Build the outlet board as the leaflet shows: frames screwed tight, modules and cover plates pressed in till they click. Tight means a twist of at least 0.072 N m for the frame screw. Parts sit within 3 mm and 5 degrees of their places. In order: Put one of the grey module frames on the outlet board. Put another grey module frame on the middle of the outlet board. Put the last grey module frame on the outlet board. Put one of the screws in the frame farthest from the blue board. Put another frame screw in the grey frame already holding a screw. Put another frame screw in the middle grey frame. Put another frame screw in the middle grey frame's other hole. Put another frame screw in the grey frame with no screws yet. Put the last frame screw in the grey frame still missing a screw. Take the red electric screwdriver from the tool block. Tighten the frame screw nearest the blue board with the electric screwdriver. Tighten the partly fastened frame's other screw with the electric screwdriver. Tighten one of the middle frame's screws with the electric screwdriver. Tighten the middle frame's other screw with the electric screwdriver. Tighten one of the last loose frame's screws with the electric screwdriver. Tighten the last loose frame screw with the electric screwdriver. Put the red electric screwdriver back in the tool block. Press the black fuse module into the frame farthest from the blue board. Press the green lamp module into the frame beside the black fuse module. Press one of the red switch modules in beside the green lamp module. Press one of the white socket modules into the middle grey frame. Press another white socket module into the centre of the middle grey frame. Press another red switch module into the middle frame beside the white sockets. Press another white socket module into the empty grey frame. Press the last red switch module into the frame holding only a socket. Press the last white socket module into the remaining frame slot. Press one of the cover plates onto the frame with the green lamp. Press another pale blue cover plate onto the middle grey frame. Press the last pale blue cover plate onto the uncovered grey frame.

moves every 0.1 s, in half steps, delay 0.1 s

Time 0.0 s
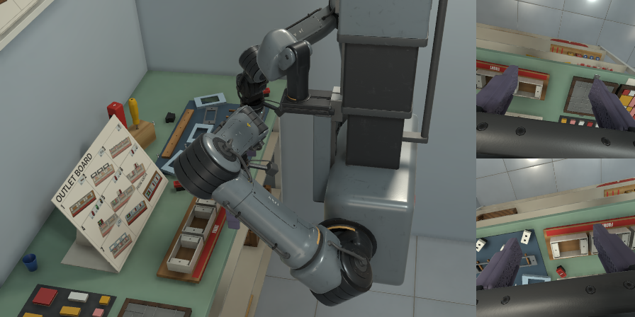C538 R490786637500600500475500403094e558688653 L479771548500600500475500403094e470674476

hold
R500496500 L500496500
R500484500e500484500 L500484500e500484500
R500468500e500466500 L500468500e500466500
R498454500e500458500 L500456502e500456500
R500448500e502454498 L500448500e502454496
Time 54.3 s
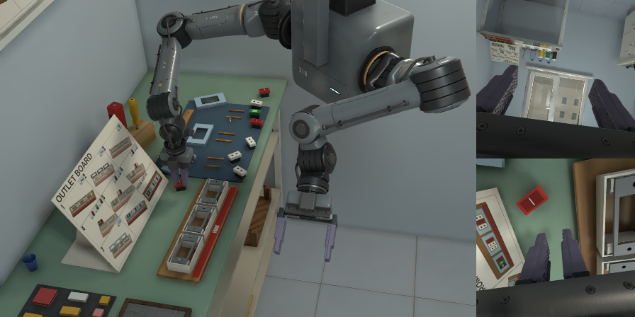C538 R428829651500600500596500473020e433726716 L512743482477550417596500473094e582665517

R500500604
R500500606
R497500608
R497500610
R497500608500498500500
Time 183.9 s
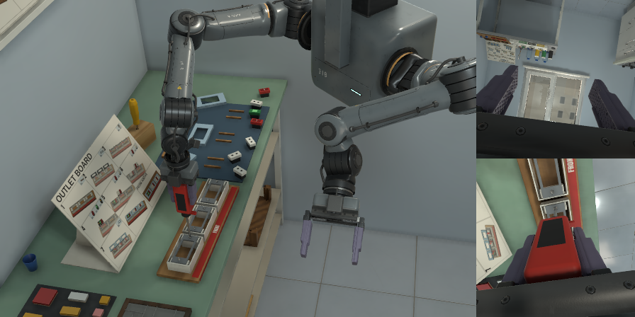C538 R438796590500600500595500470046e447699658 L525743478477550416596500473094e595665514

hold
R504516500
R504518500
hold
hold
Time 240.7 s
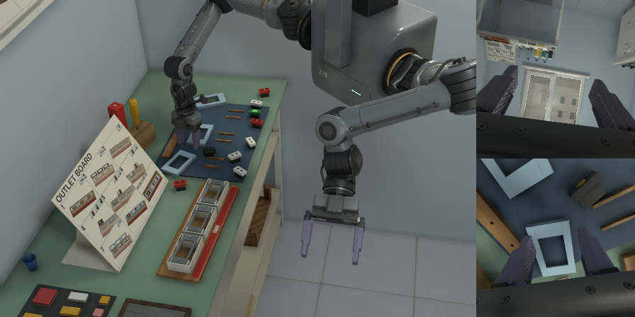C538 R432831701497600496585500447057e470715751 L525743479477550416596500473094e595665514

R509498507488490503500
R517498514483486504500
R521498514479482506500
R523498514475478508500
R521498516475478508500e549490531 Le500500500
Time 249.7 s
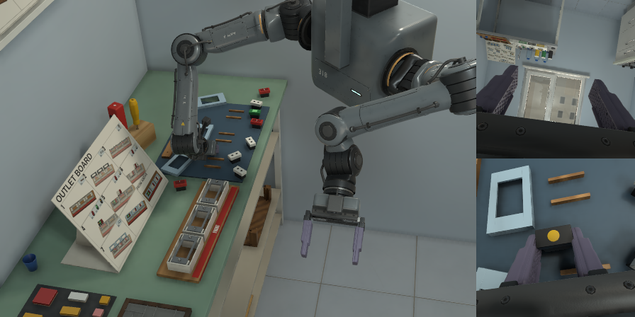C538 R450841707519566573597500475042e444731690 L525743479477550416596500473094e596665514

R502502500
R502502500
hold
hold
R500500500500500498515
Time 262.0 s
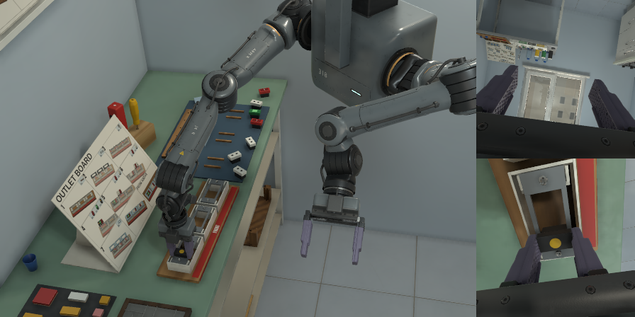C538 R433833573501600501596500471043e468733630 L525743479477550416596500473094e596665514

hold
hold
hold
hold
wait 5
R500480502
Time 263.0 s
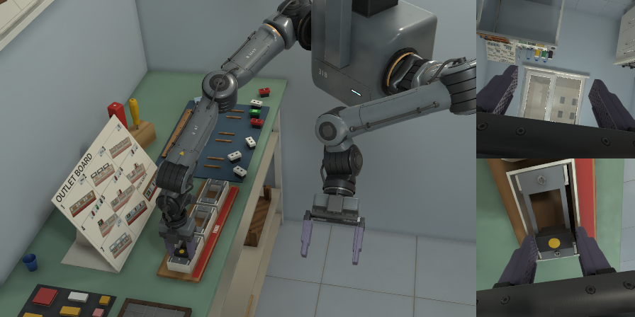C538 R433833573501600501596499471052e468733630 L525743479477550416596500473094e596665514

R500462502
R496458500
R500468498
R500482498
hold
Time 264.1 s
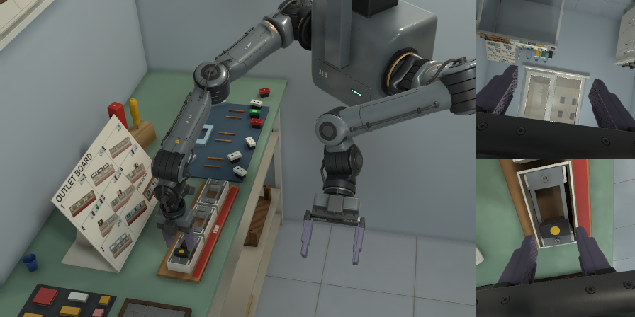C538 R433824573501600501596499471052e463727633 L526743478477550416596500473094e596665514

B479532500
B475536500
B477533500
B484524499
B493510499
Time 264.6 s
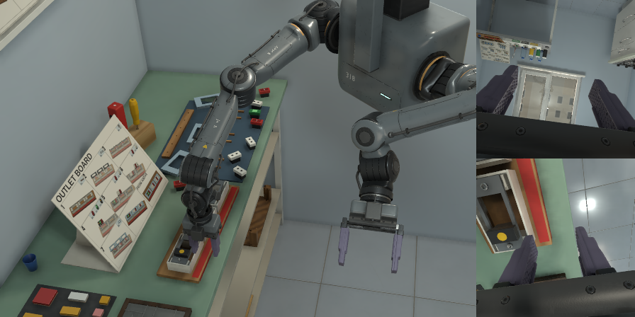C538 R454824566501600501596499471052e481727627 L545743471477550416596500473094e614665507

hold
hold
hold
hold
hold
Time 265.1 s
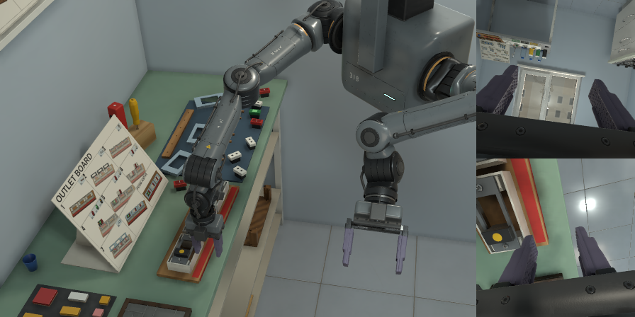C538 R454824566501600501596499471052e484727626 L546743471477550417596500473094e616665506

hold
R503482512500500500505
R507468529
R506472559e440472580
R516488586e437472604
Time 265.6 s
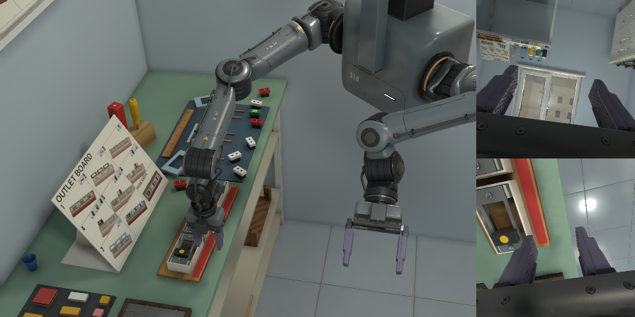C538 R455820570501600501596499471054e479725632 L546743471477550417596500473094e616665506

R522498601e445482609
R524502603
R522502603500498498500
R520502604
R520500602
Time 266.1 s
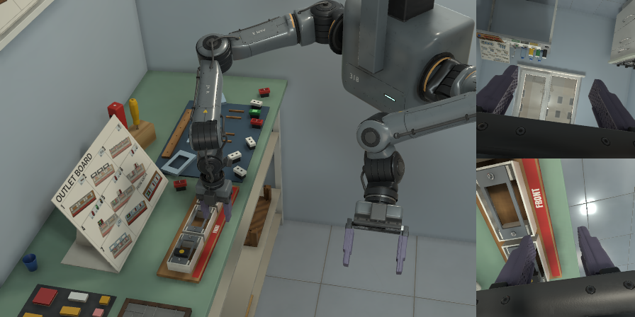C538 R460819598501600500596499472057e465720662 L546743471477550417596500473094e617665506

R520500600500500500500
R518500602e500492599
R518502604e506490599
R518502602e512490598
R522500601
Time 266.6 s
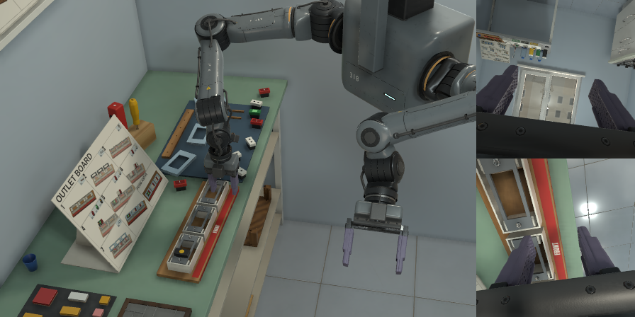C538 R465819627500600500596500472057e464719690 L546743471477550417596500473094e616665506

R520500600500498500500
R518504602
R520502600
R522500599
R520500600
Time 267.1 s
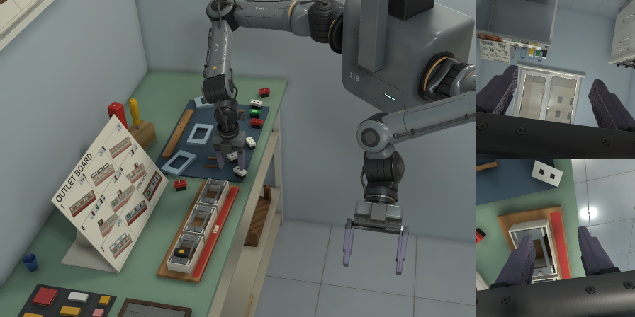C538 R470819652500600500596500473057e472717718 L546743471477550417596500473094e616665506

R518500600
R520498600500498500500
R520496600
R520498602
R520502600
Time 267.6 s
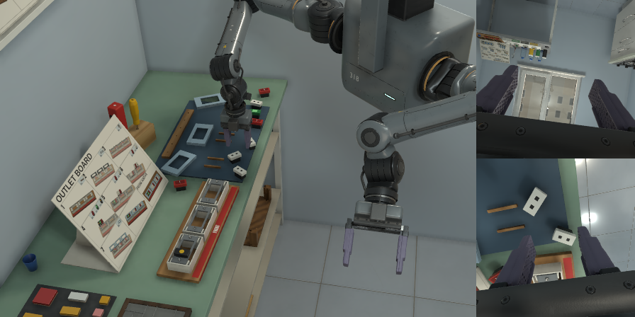C538 R476819681500600500596500474057e492714743 L546743471477550417596500473094e616665506

R520502598
R520500598e591482551
R518500600e594486543
R520500600500498500500
R520498602
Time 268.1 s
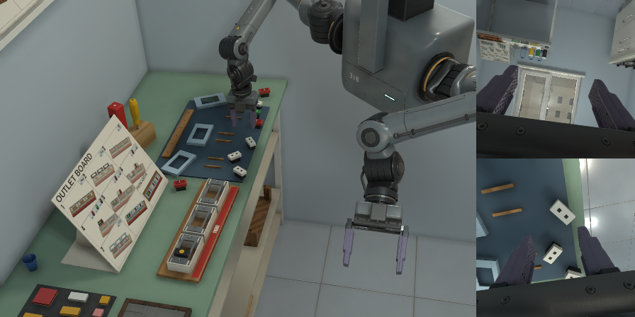C538 R481819709500600500596500474057e517709759 L546743471477550417596500473094e617665506

R520498604
R520500602e573480513
R518502602e563486508
R520508598e546488503
R523518597e536490502
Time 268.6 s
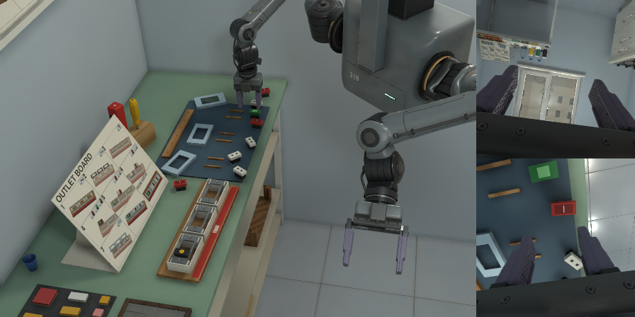C538 R487819740500600500597499475057e538703764 L546743471477550417596500473094e616665506

R518540580e510504501
R512560557e488520501
R507556531
R505542513
R502522504
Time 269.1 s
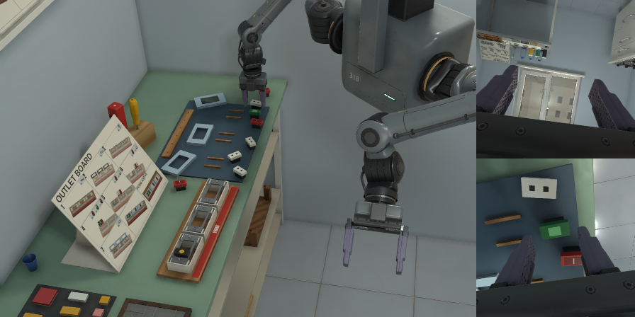C538 R491831757501600500597499475057e540705764 L546743471477550417596500473094e616665506

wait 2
R500500500
hold
R500506502500498500500
R498516504
R498522504
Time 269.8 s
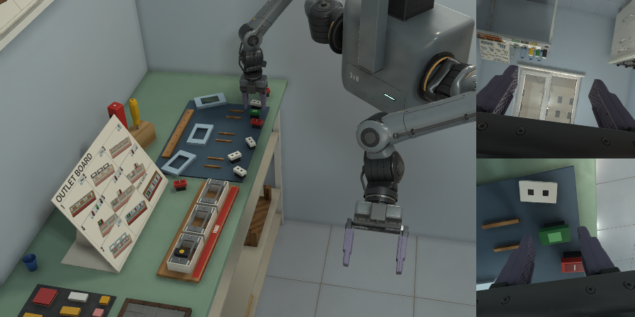C538 R491834757500600500597500475057e539706764 L546743471477550417596500473094e616665506

R500520502
R502516502
R500510502
R498506500
hold
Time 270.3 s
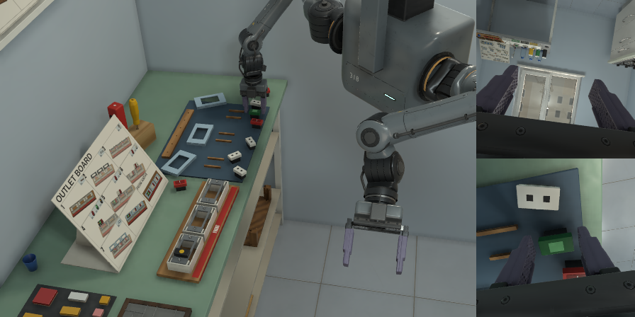C538 R491838758500600500597499476057e535709764 L546743471477550417596500473094e616665506

R500502500
R500502500500500500460
R500500500500500500460
R500500500500500500460
R502500500502500500460
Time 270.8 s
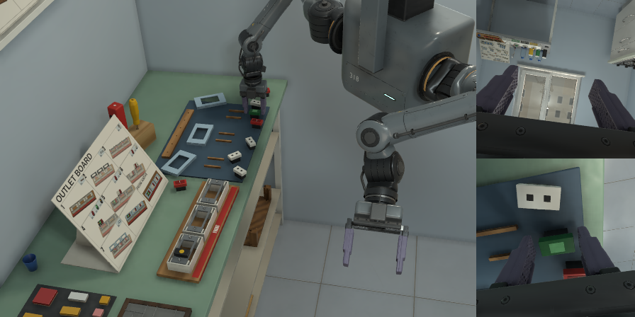C538 R491839758500600500597500476055e535709764 L546743471477550417596500473094e616665506

R500500500500500500460
R500500500500500500490
R500498500500500500490
R500492500500500500490
R500484502
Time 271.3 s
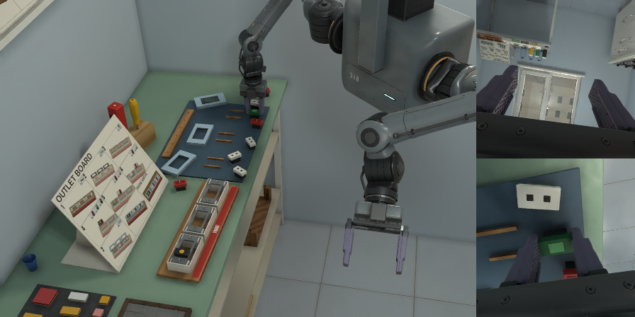C538 R491839758500600500597500476042e535709764 L546743471477550417596500473094e616665506

R502472500e522492502
R502462498
R502466500
R500476500
R500488500
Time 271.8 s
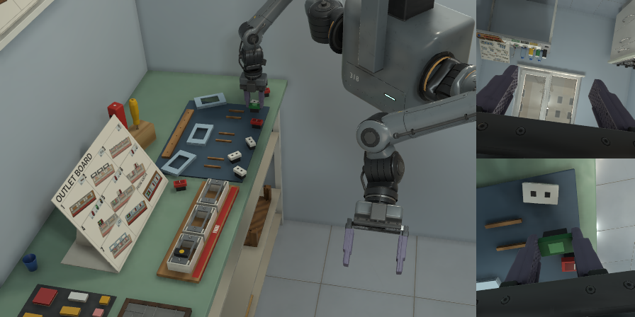C538 R491831758500600500597500476042e540705764 L546743471477550417596500473094e616665506

hold
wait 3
R500500498
R498500498
hold
hold
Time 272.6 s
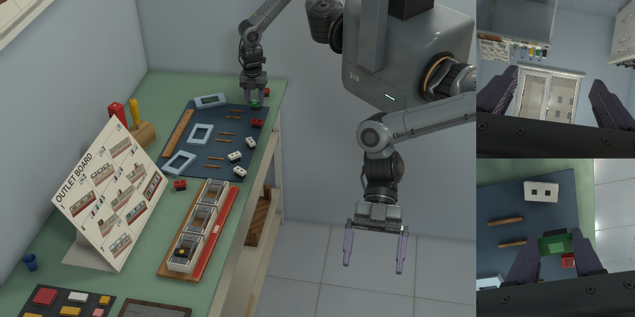C538 R491830758500600500597500476042e541704764 L546743471477550417596500473094e616665506

hold
R499476494
R494454481
R485458450
R474472417e478506498
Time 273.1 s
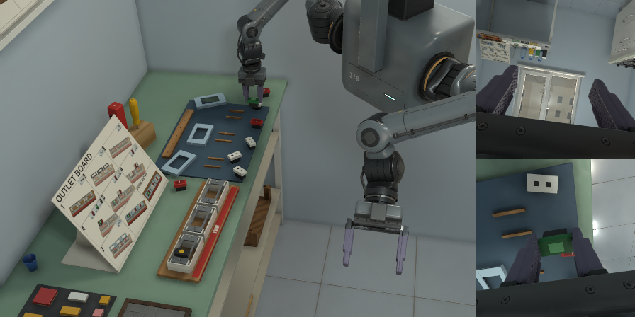C538 R490823755500600500597500475042e542702764 L546743471477550417596500473094e616665506

R466486398e460518498
R466494396500502500500e442524494
R466496396e435518492
R466498396e423520484
R466500396e416524480
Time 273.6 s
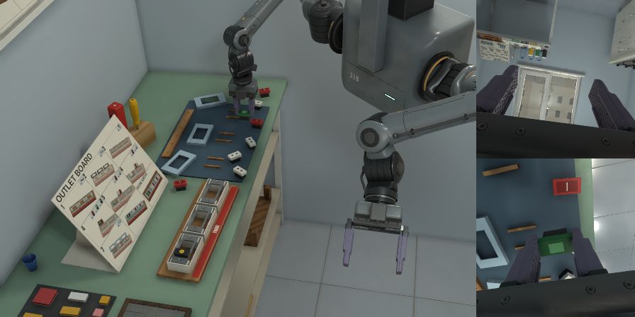C538 R481820727500600500597500475042e531706763 L546743471477550416596500473094e616665506

R468502398
R466502398
R466502400498502500500
R466498400
R464498398
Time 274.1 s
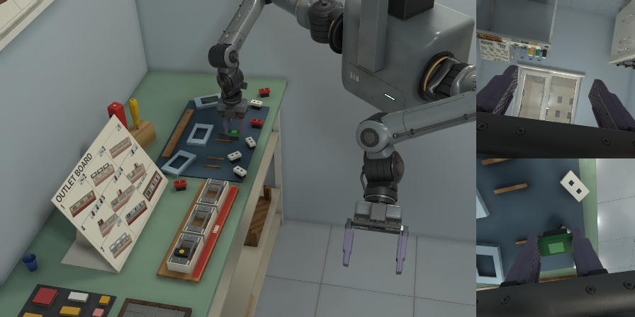C538 R473821701500600500597500474042e506711754 L546743471477550416596500473094e616665506

R464500394
R466502394
R468502396
R468500396500502500500e428506413
R466498396
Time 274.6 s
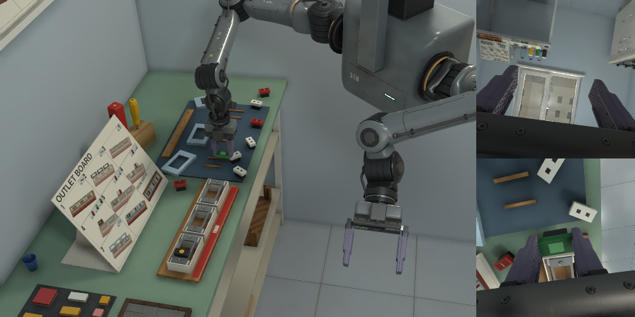C538 R464821672500600500596500474042e482716734 L546743471477550416596500473094e616665506

R466498398
R466500400
R466498400
R466498398
R470502397
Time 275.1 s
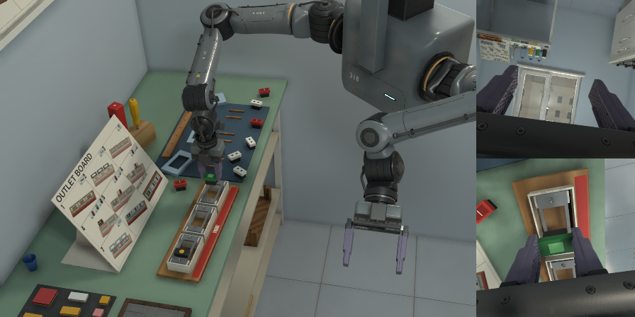C538 R453820640501600500596499473042e468718707 L546743471477550416596500473094e616665506

R470502395500502502500e480502396
R470500395
R470500397
R470502399
R470500399500500500500
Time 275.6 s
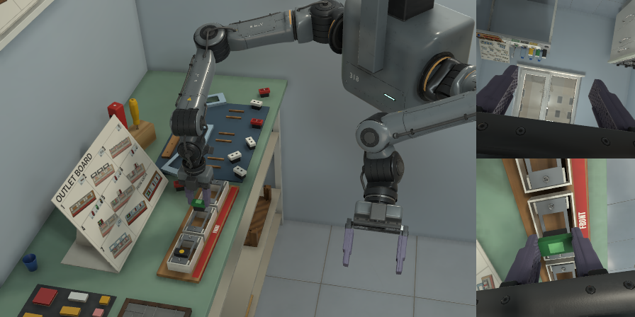C538 R445821611500600500596500472042e463720678 L546743471477550416596500473094e616665506

R468498398500502500500
R468500400
R469504410
R476512433
R486518460
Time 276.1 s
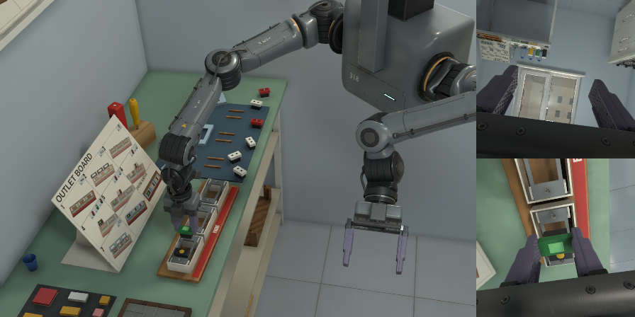C538 R437821586501600500596499471042e471724644 L546743471477550416596500473094e616665506

R492514483
hold
hold
hold
R498506500500502500500
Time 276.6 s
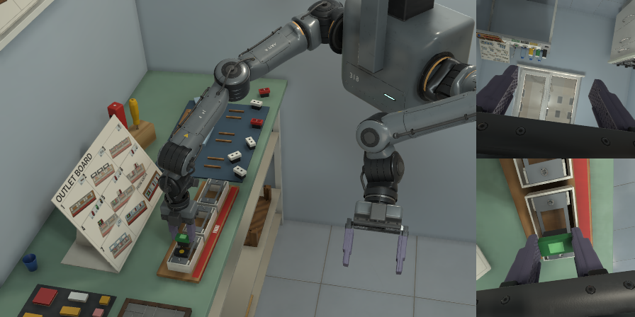C538 R435824581500600500596500471042e477727635 L546743471477550417596500473094e616665506

R498514500
R500516498
R500516500
R498516500
R498514500
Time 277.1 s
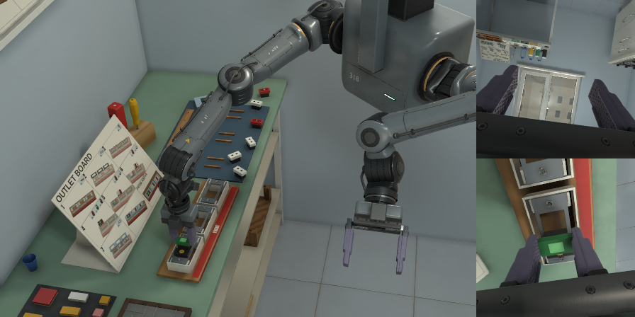C538 R435827580500600500595500470042e479729632 L546743471477550417596500473094e616665506

R500512498
R500514498
R500518500
R500516500
R500514498
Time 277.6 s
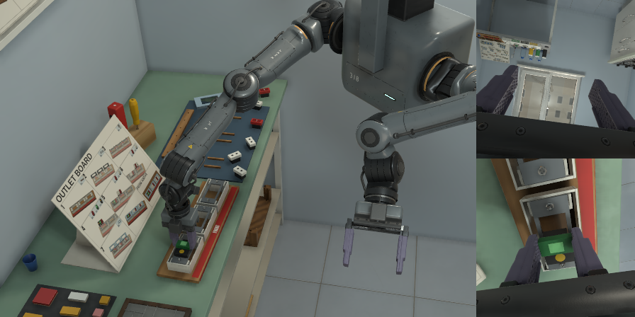C538 R435831580500600500595500470042e483732629 L546743471477550417596500473094e616665506

R500516498
R500518498
R502520500
hold
hold
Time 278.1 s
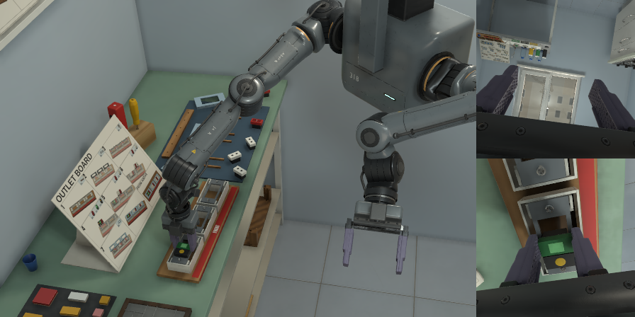C538 R435833580500600500595500470042e486735626 L546743471477550417596500473094e616665506

R500508500
R500502498
hold
hold
R500502498500500500515
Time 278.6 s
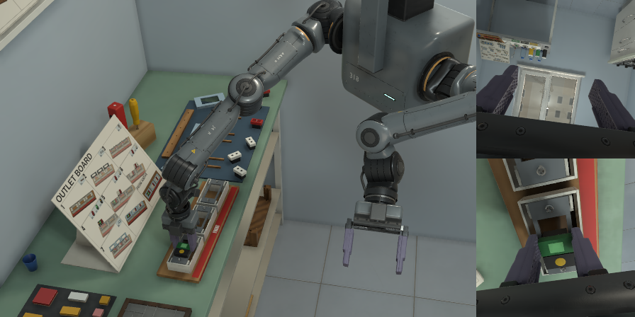C538 R435833580500600500595500470042e486735627 L546743471477550417596500473094e616665506

R500502498500500500510
hold
hold
hold
R500500500
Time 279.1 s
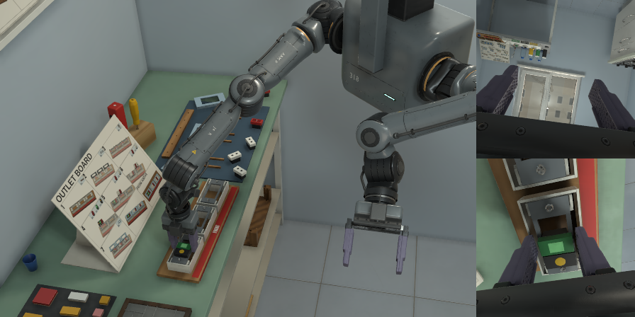C538 R435833580500600500596500470052e486735626 L546743471477550417596500473094e616665506

hold
hold
hold
R499486514500500500505
R495470530500496500500
R484470559500490500500e426462601
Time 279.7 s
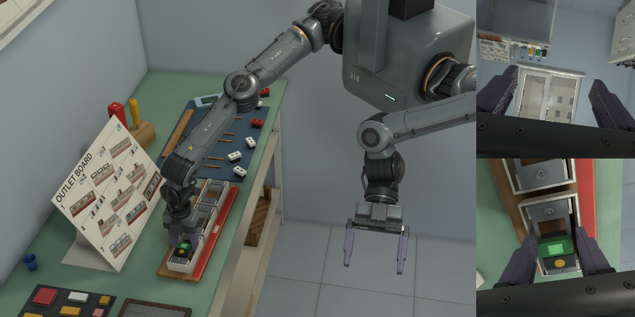C538 R436832581501600500595499470052e483733629 L546743470477550416596500473094e616665506

R490486583500486500500
R492498598500484500500
R490500600498484498500
R490500598498482498500
R488500599500482500500
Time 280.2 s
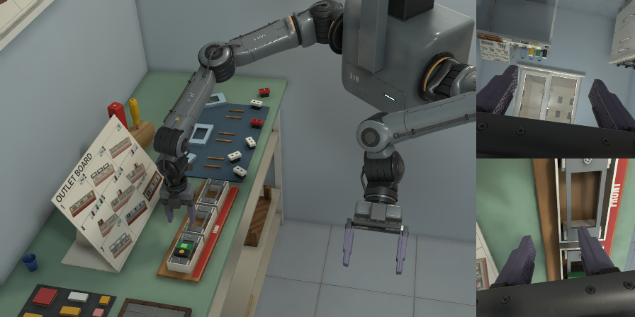C538 R432828606500600500599500485057e466726660 L546743471477550417596500473094e617665506

R486500601500484500500
R486502601500484500500e494482584
R488502599500484500500
R490500600500484498500
R490500602500484498500
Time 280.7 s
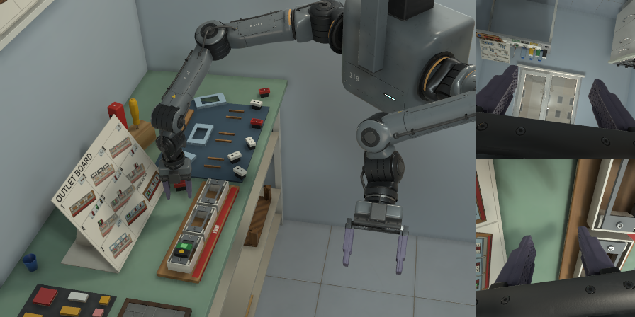C538 R428828634500600500600500501057e464722685 L546743471477550417596500473094e616665506

R488502601500484500500
R488510597500484500500
R489518587500484500500
R492528558500490500500
R497530528
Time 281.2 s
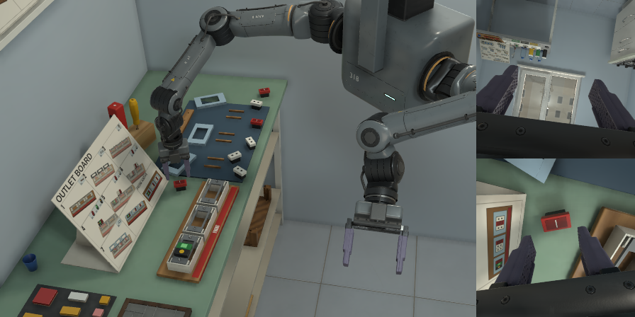C538 R425831660500600500599500516057e467720705 L546743471477550417596500473094e616665506

R499518508
R500506504
hold
R500500500
hold
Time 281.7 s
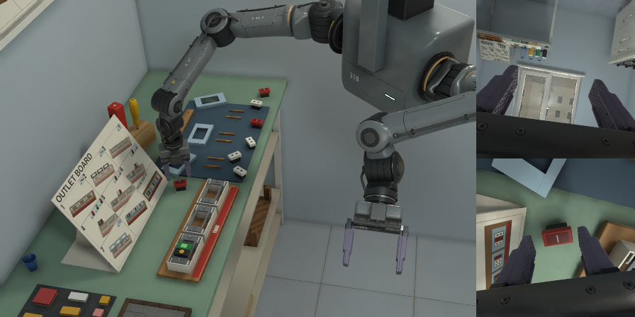C538 R425835663500600500599500516057e468722706 L546743471477550417596500473094e616665506

hold
hold
hold
R500498498
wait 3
R500514500e497500492
R502524498502500500500
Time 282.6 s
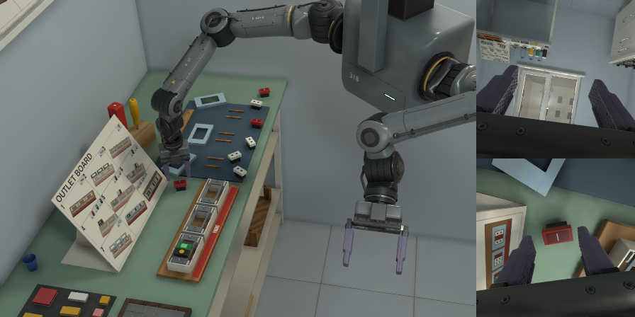C538 R425834662500600500599500516057e467722705 L546743471477550417596500473094e616665506

R504524498
R502522500
R500516502
R500510500
R498504498
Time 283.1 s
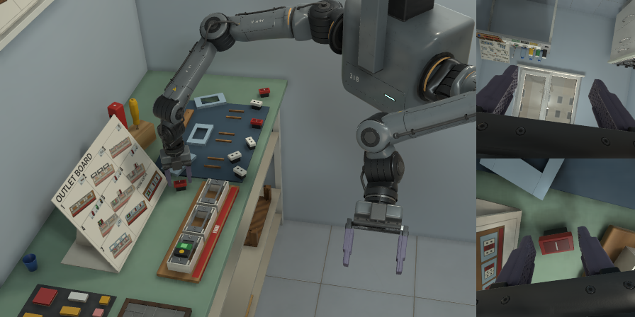C538 R425840662500600501599500516057e467724702 L546743471477550417596500473094e616665506

R498502500
R500502500
hold
R500500500500500500460
R500500500500500500460
